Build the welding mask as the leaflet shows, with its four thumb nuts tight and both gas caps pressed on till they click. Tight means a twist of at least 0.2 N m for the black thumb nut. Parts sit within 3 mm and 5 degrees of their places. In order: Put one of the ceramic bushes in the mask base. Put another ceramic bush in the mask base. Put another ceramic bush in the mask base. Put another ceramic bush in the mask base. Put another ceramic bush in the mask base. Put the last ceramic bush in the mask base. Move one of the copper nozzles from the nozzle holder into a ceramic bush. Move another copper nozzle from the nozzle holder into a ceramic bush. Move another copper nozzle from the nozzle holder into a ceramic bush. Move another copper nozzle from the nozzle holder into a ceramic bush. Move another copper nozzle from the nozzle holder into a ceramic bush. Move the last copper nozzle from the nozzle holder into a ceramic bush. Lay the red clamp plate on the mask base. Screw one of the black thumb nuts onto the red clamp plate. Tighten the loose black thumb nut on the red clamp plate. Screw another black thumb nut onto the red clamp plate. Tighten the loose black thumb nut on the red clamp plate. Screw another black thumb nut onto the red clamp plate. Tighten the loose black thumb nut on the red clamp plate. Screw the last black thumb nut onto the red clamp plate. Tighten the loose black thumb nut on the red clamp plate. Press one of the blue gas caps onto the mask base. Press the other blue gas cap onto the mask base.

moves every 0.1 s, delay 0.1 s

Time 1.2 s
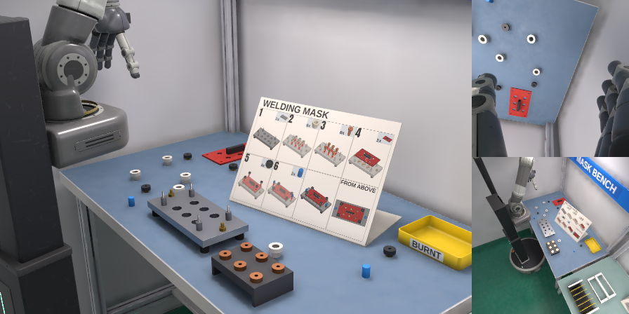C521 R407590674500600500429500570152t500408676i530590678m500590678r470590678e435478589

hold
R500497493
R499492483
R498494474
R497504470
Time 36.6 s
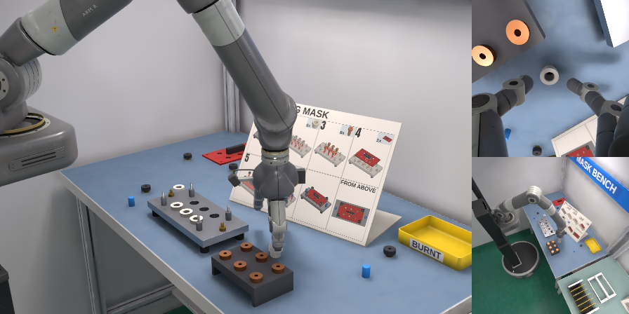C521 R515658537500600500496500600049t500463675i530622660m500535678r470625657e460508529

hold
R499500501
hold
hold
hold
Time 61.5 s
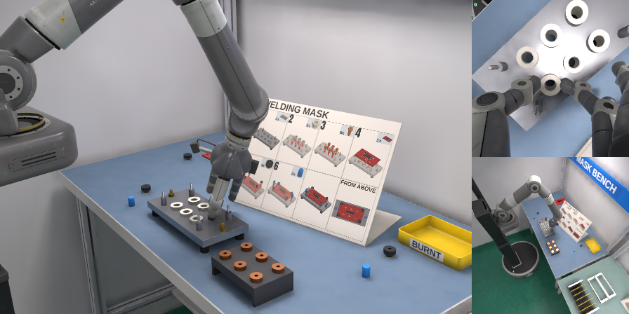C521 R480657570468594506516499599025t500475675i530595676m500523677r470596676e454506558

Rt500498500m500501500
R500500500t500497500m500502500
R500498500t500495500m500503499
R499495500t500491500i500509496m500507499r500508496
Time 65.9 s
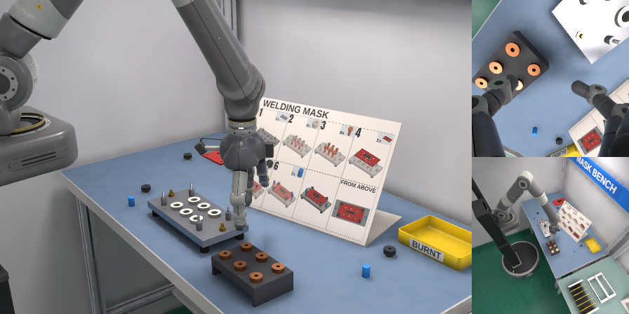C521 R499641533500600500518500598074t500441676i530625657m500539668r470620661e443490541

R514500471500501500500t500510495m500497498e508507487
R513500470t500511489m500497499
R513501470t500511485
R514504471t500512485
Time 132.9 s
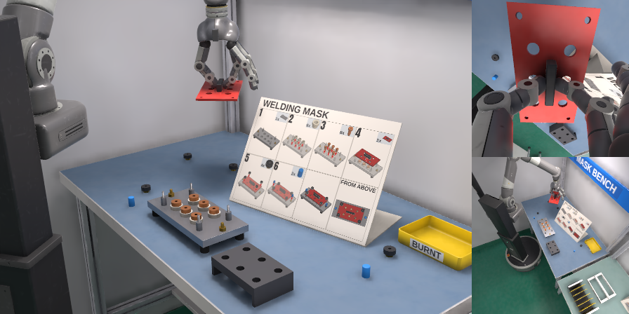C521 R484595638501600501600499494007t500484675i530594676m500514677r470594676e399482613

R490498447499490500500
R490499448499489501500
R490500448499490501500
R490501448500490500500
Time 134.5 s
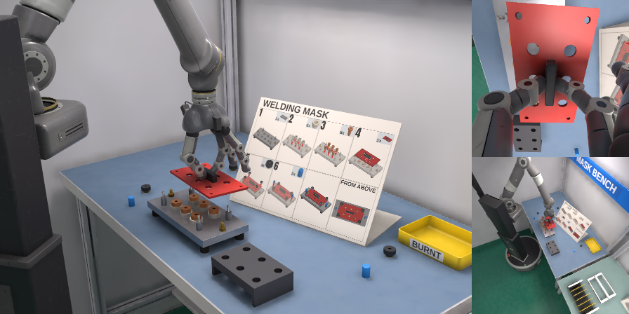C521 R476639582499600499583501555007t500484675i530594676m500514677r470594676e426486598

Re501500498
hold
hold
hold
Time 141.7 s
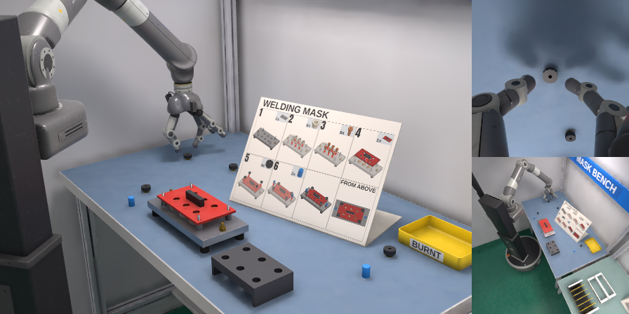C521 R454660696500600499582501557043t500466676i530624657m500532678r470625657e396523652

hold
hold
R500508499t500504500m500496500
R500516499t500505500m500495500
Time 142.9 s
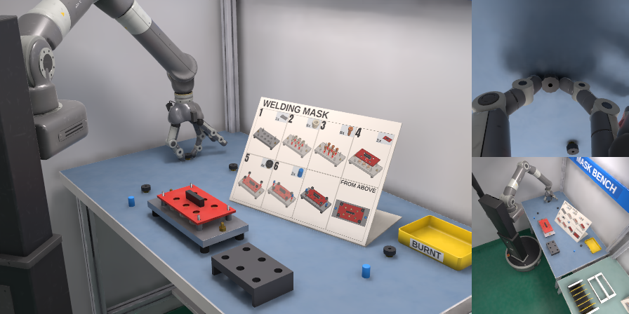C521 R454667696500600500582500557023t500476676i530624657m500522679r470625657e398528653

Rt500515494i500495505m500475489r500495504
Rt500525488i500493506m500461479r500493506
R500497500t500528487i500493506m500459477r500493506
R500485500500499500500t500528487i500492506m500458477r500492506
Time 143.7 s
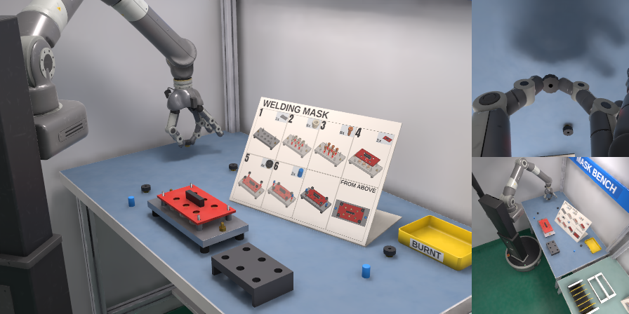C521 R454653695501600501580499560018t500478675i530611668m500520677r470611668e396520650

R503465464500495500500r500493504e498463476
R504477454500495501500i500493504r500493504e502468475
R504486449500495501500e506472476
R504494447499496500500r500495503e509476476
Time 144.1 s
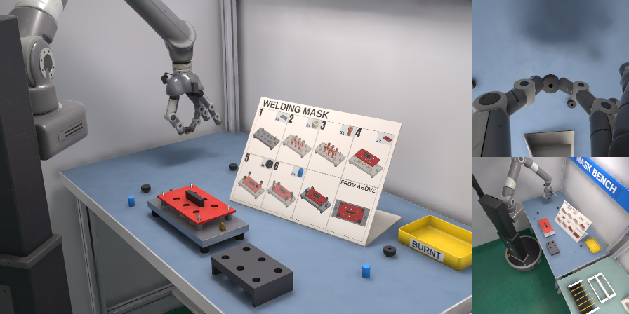C521 R456639678500600502575498566018t500478675i530602673m500520677r470602673e395504639

R504498447499496500500e511480477
R504500447499495500500i500498501r500497501e512483477
R504499447500495500500e513484476
R504499447500495500500
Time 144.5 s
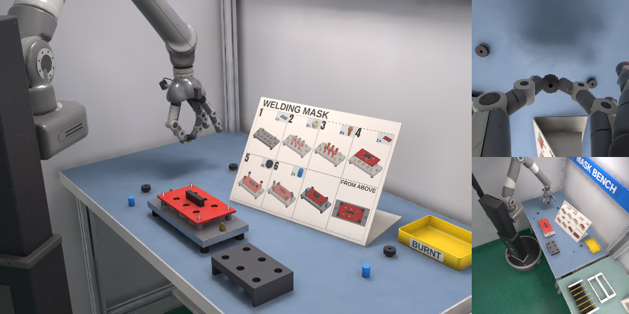C521 R459638655501600502570498572018t500478675i530599675m500520677r470598675e400494629

R504500447500495500500i500498500r500498501
R504500447500496500500
R505500447499496500500i500498501r500498501
R504500447499495500500i500498501
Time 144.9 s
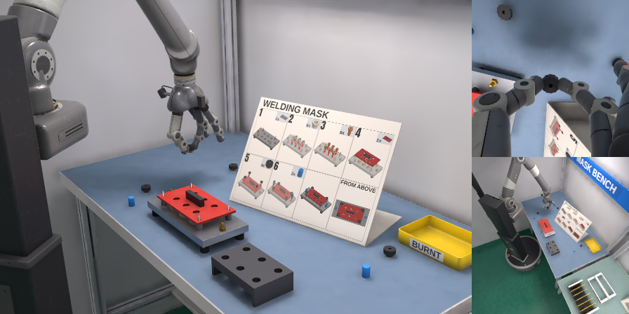C521 R462638631501600503565497576018t500478675i530597675m500520677r470596676e408487617

R504500447500495500500
R504500446500496500500
R504500447500496500500
R504500447499496500500
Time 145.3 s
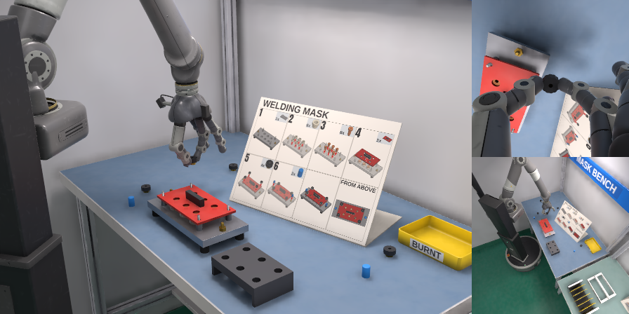C521 R465638608501600504559496581018t500478675i530595676m500520677r470595676e416483604

R504500447499495500500
R505500447500495499500
R504500446500496499500e511498472
R503500447500496500500
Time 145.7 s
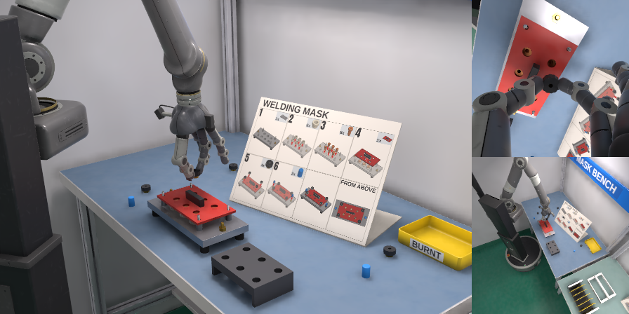C521 R468638584502600504552496585018t500478675i530595676m500520677r470595676e422481590

R504500448500496500500
R505500447500496500500
R504501449499495500500
R502507462499496499500
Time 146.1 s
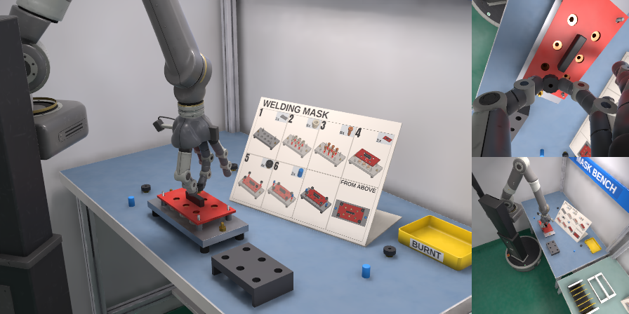C521 R471638561501600505546495588018t500478675i530595676m500520677r470595676e428481577

R501513477
R501510489499499500500
hold
hold
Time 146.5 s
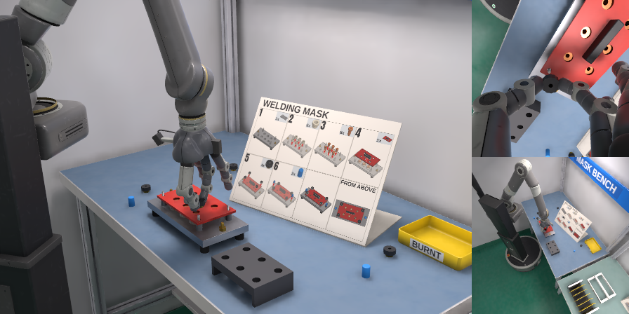C521 R472642552501600504543495590018t500478675i530595676m500520677r470595676e433484569

hold
hold
hold
R499506500
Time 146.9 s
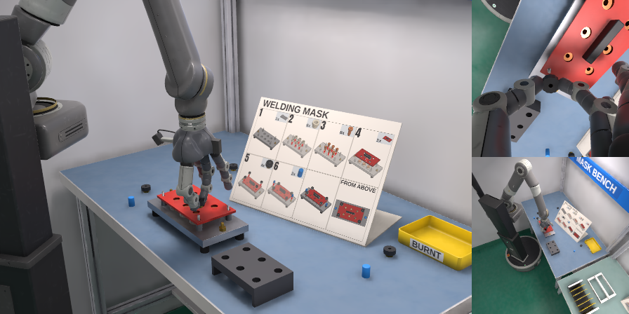C521 R472642552502600504543496590018t500478675i530595676m500520677r470595676e433484569

R498513501500500501500
R499513500
R500509501
R499507500
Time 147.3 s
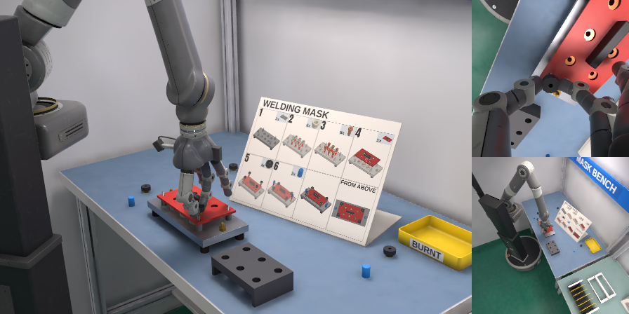C521 R471647552500600504543496590018t500478675i530595676m500520677r470595676e436486568

R499506500
R500506500
R500505500
R500503500
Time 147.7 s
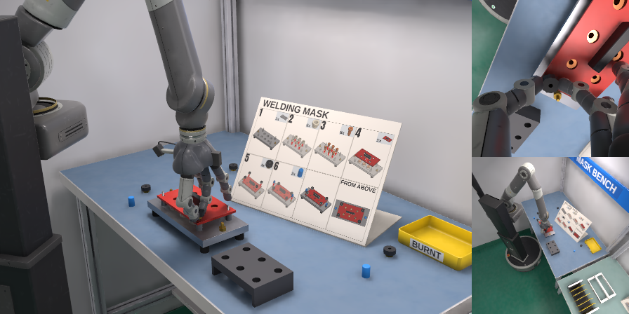C521 R471650552500600504543496590018t500478675i530595676m500520677r470595676e439488567

hold
hold
R501501500500519501500
R500501500499539501500e503503522
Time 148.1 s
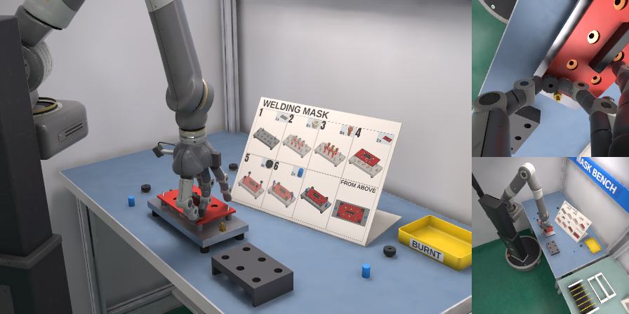C521 R471650552501600504547496588018t500479675i530595676m500520677r470595676e439488567

R500501500498545501500
R500501500498546501500
R501501500499546501500
R501500500499543501500
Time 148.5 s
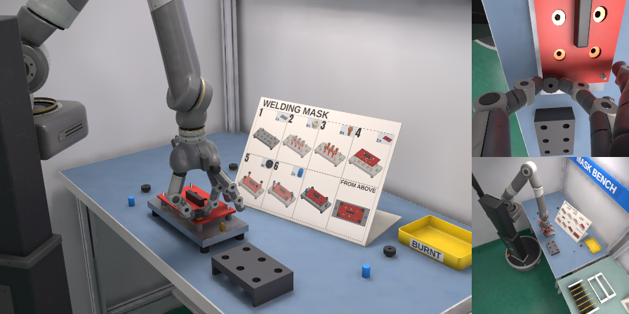C521 R471650552501600502592498539018t500478675i530595676m500520677r470595676e440490577

R501500500499526501500
hold
R500501500500501500500
hold
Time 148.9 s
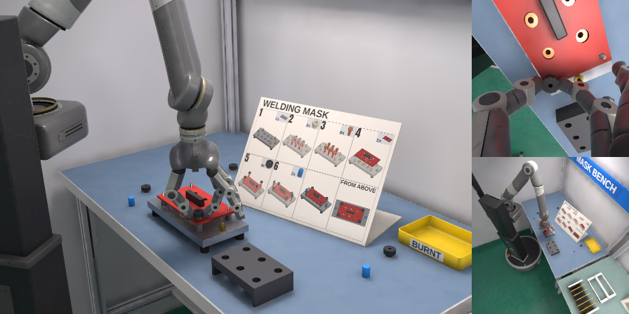C521 R471650553501600501600499508018t500478675i530595676m500520677r470595676e440492584

hold
Rt500520491m500467484
Rt500507498m500488496
R501500500t500499500m500501500
Rt500498500m500502500
Rt500498500m500503500
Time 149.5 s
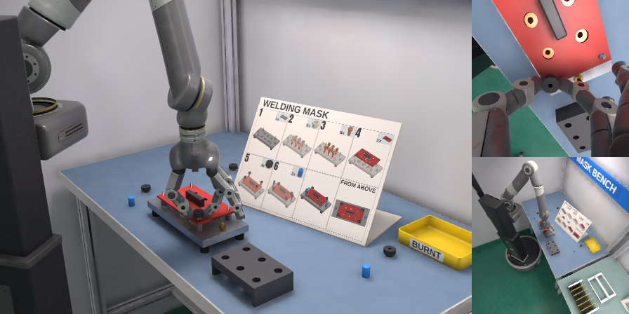C521 R471650553501600501600499508021t500477676i530595676m500521678r470595676e440492583

Rt500497500m500504500
Rt500495500i500514492m500506500r500514492
Rt500494500i500519489r500517491
Rt500496500i500520488m500503500r500517490
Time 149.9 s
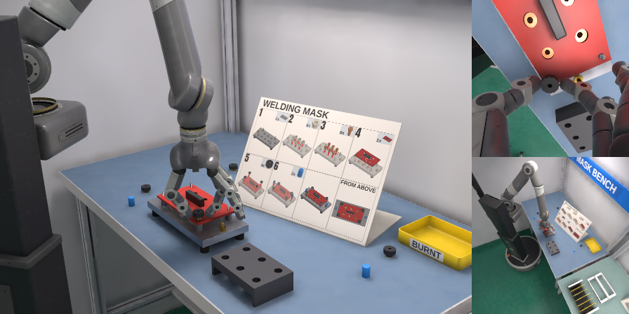C521 R471650553501600501600499508029t500473676i530597675m500525678r470597675e440492584

Rt500498500i500517488r500516489
R500499500i500512491r500512490
R502495500r500510492
R505492501i500504497r500506495
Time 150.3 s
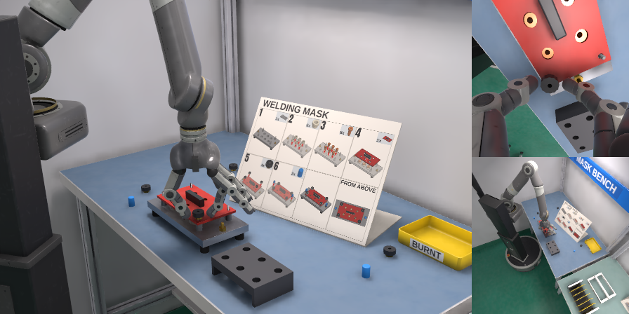C521 R471650553501600501600499508035t500470676i530620661m500528678r470619662e440492584

R509494509
R513498516i500501499
R517500514t500501500
R521501508
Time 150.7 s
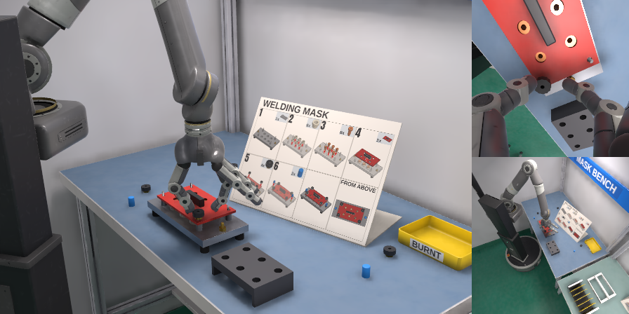C521 R475647556501600501600499508037t500468676i530625657m500528678r470625657e439492588

R522501496500500500500t500503500
R518501486t500504500e511510500
R510501477e509506493
R500501472t500502500e506501485
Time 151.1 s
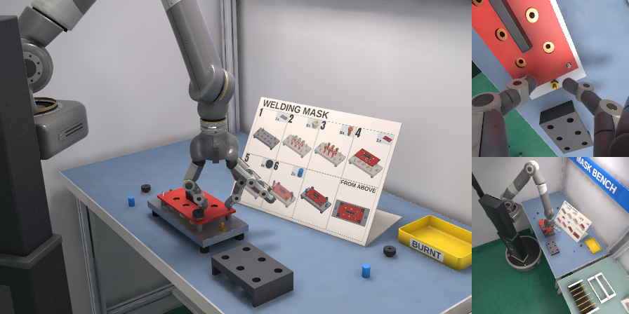C521 R483647558500600501600500507035t500469676i530623659m500528678r470625657e442495591

R489500478
R481500487
R478500499t500497500
R479500509t500496501
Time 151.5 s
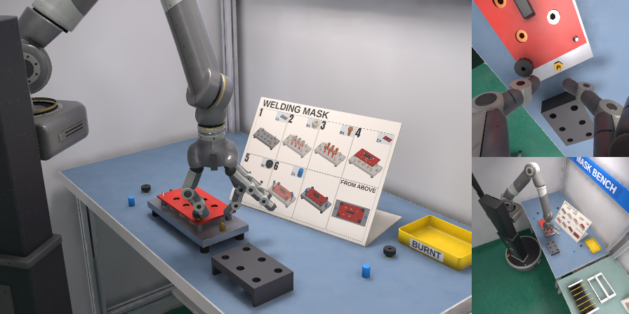C521 R480647548500600501600500508031t500474675i530623659m500528678r470625657e443495585

R486501517t500495501
R494501523t500494501
R505502524
R512502519
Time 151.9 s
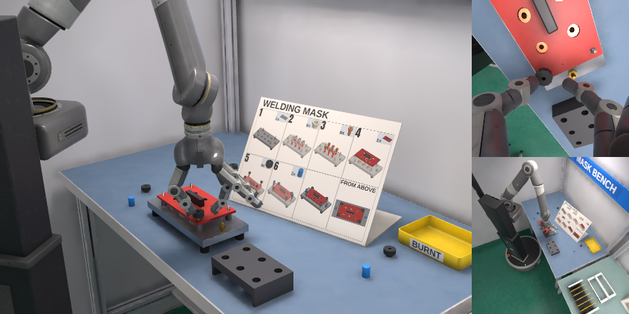C521 R474647553500600500600500508035t500469676i530623659m500528678r470625657e439492586

R519501510
R523500500
R519501489t500502500
R513501480t500504500
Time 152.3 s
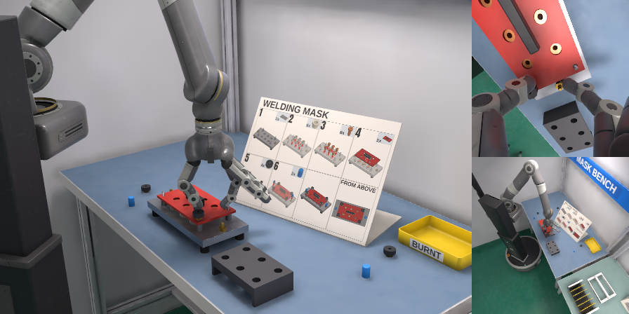C521 R480647559500600500600500508039t500466676i530623659m500528678r470625657e440494591

R503501472t500504500
R492501473
R483501484
R478501495
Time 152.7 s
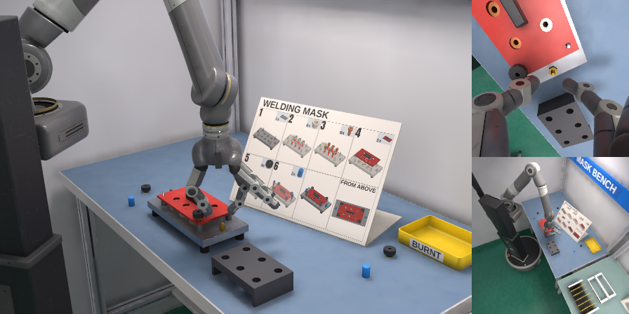C521 R483647550500600501600500507032t500473675i530623659m500528678r470625657e443495586

R479500506t500496501
R483500515
R491501522t500495501
R500502524t500496501
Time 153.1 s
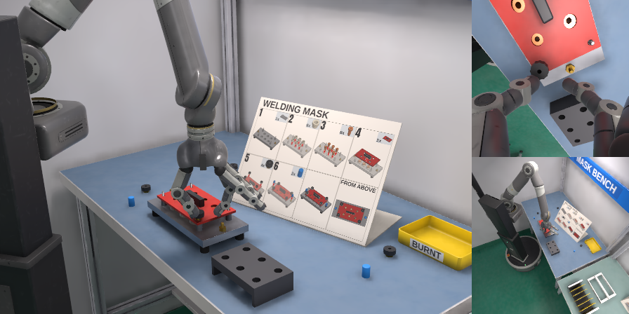C521 R475647550500600500600500508033t500472676i530623659m500528678r470625657e440492584

R510502521
R517501514e503508517
R521500503e507509511
R521500493t500503499
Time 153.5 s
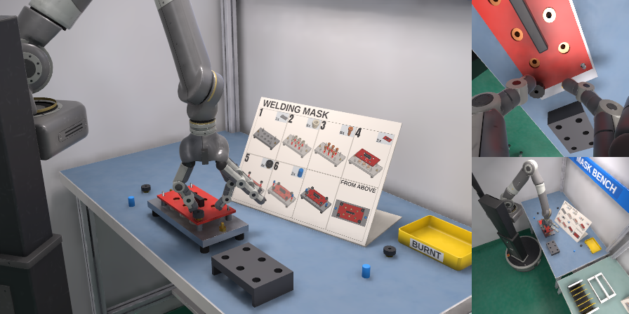C521 R477648558500600500600500508039t500466677i530623659m500528678r470625657e439493591

R516501483t500504499
R508501474t500505499
R496501471
R486500479
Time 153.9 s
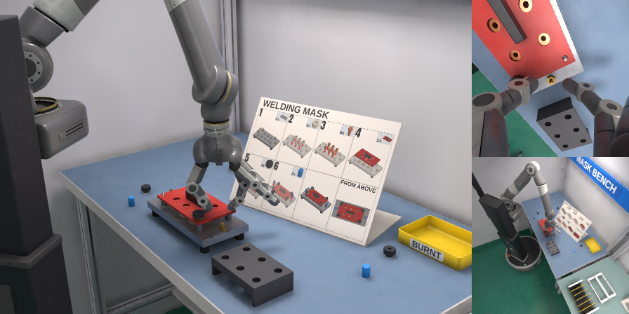C521 R484648554500600500600500507033t500471675i530623659m500528678r470625657e443496590

R480500492
R478501502t500497501
R482501512t500496501
R487501518t500495501
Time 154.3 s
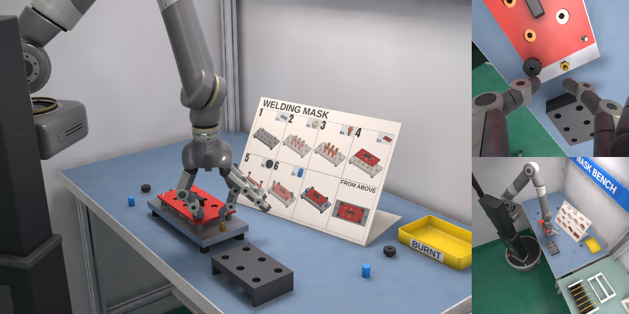C521 R477648548500600500600499508031t500474675i530623659m500528678r470625657e442493584

R493501515t500495501
R499501507
hold
hold
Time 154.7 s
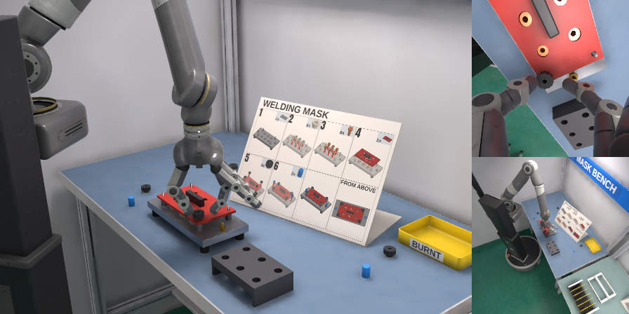C521 R473648553500600500600500508036t500468676i530623659m500528678r470625657e440492586

R504500509
R509501517
R516501515t500502500
R521500507
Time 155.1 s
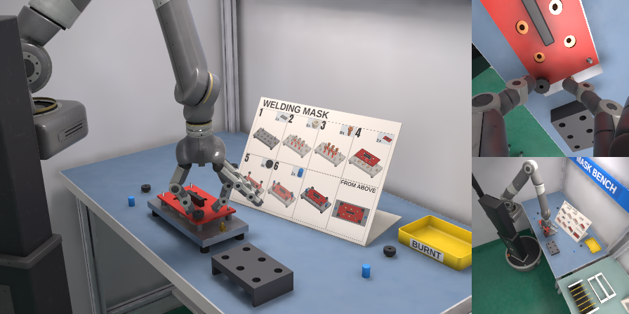C521 R475648556500600500600500508039t500466676i530623659m500528678r470625657e439492589

R521500494t500504500
R518500484t500505499
R509501476t500505499
R498501471
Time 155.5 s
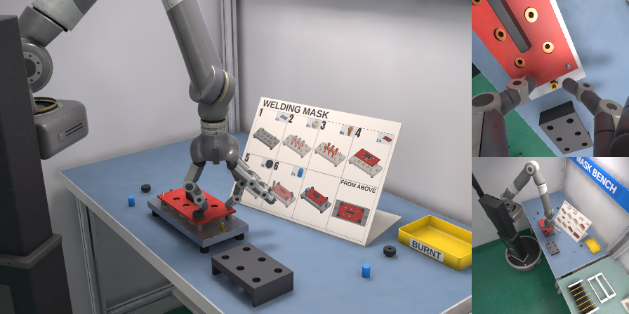C521 R483648558500600501600500507036t500469676i530623659m500528678r470625657e442495591

R487500479
R479500489t500498501
R477500501t500495501
R480500511
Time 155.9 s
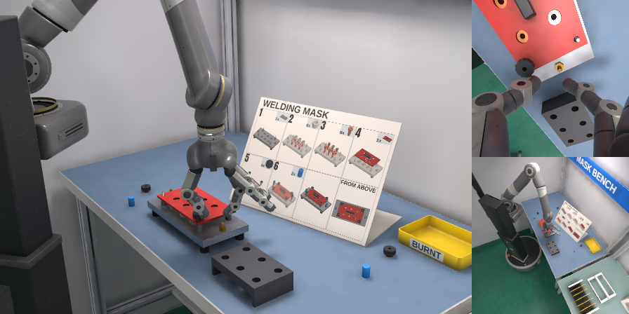C521 R480648548500600500600500508030t500475675i530623659m500528678r470625657e443494584

R488501520t500493502
R496502524t500494502e495500517
R507502522t500495502
R515502517
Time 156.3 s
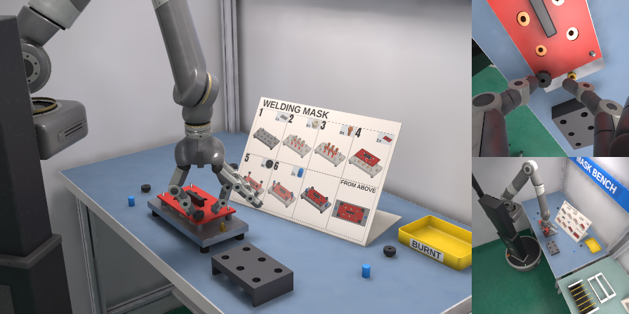C521 R474648554500600500600500508036t500469676i530623659m500528678r470625657e439492587

R521501506
R521500494t500502499
R517500484t500503499
R510501475t500505499
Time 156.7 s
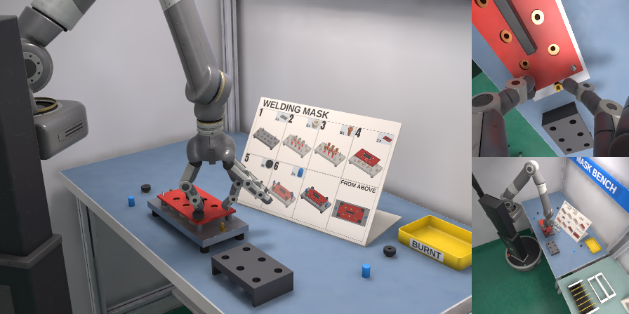C521 R481648559500600501600500507040t500465677i530623659m500528678r470625657e441495592

R498501470
R486500477
R479500489
R477501501t500496501
